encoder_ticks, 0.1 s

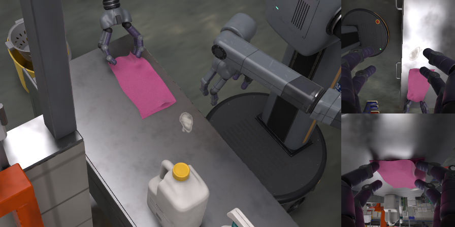R joints 70 86 -97 94 -48 57 -3, 546 -338 871, 12 63 -77, -98 20 1, 74, tips 22 -46 176, 22 46 176, -22 46 176, -22 -46 176. L joints 99 48 -91 119 -82 92 71, 425 60 1040, 0 0 -100, 100 -1 0, 99, tips 22 59 176, 22 -59 176, -22 -59 176, -22 59 176. Torso joints 635. Camera 1271 787 2453, -37 -43 -82, -82 57 7
2844,3028,948,3121,1501,2699,2018,74,22,-46,176,22,46,176,-22,46,176,-22,-46,176,3176,2592,1012,3407,1118,3095,2855,99,22,59,176,22,-59,176,-22,-59,176,-22,59,176,635

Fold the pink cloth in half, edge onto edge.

2841,3020,948,3112,1504,2702,1995,79,22,-50,176,22,50,176,-22,49,176,-22,-49,176,3176,2591,1012,3406,1118,3096,2854,100,22,59,176,22,-59,176,-22,-59,176,-22,59,176,635
